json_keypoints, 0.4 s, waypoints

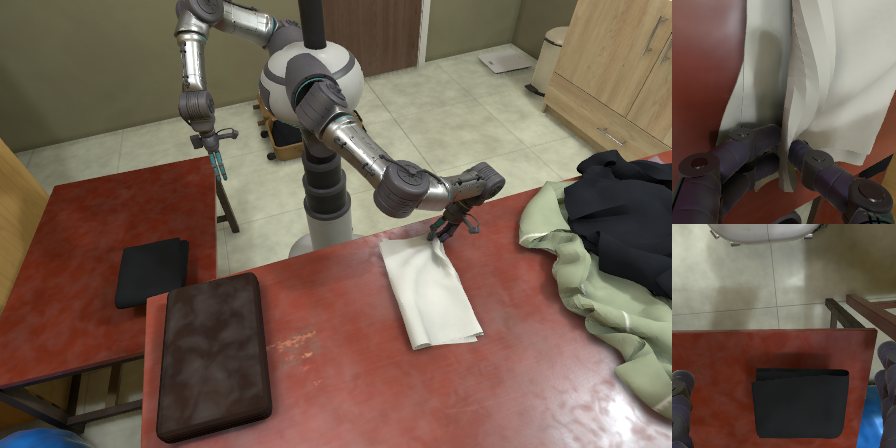R 273 40 861, 0 0 -100, 0 100 0, 83, tips 0 -50 96, 8 49 97, -8 49 97. L -170 376 764, 61 4 -79, 79 5 61, 2, tips 0 7 96, 8 -6 96, -8 -6 96. Camera 167 888 1472, -14 -66 -74, -95 29 -8
{"right": {"points": [272.7, 39.8, 980.5, 272.9, -11.8, 860.5, 272.7, 91.4, 860.5], "thumb": [0.0, -49.8, 96.1], "index": [7.6, 49.0, 96.9], "middle": [-7.6, 49.0, 96.9]}, "left": {"points": [-243.2, 370.6, 858.3, -161.2, 376.4, 770.2, -178.2, 375.2, 757.0], "thumb": [0.0, 6.6, 95.8], "index": [7.6, -6.5, 96.5], "middle": [-7.6, -6.1, 96.3]}}

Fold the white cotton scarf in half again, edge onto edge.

{"right": {"points": [272.8, 39.6, 980.5, 272.9, -11.9, 860.5, 272.8, 91.3, 860.5]}, "left": {"points": [-260.6, 370.4, 885.7, -177.5, 376.3, 796.8, -211.3, 374.1, 774.4], "thumb": [0.0, 15.7, 95.7], "index": [7.6, -16.5, 96.5], "middle": [-7.6, -16.1, 96.3]}}
